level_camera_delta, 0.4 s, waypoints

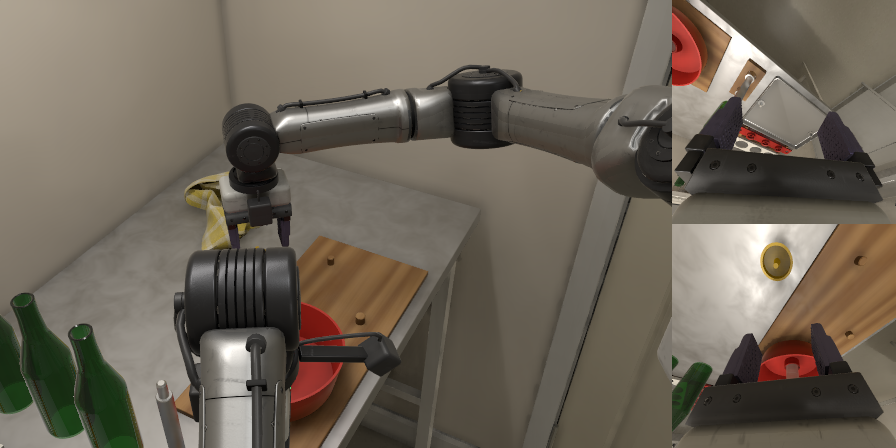R -117 641 797, 0 100 -1, 97 0 25, 62. L -63 500 338, 0 100 0, 3 0 -100, 94. Camera 769, 0 61 79, 100 0 0

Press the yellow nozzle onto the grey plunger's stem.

R486541566501494499500 L500500500
